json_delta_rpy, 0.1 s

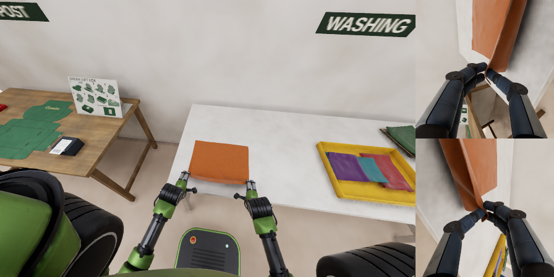R 418 -171 97, 87 -2 -49, 49 -2 87, 0, tips 0 -6 146, 12 6 147, -12 6 148. L 420 173 98, 87 -3 -49, -49 1 -87, 0, tips 0 9 147, 12 -4 148, -12 -6 148. Base. Head 8 52. Camera 105 11 861, 61 9 -79, 14 -99 0

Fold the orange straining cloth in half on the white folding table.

{"right": {"position": {"x": 5.2, "y": 0.2, "z": 4.2}}, "left": {"position": {"x": 4.9, "y": -0.5, "z": 3.8}}}
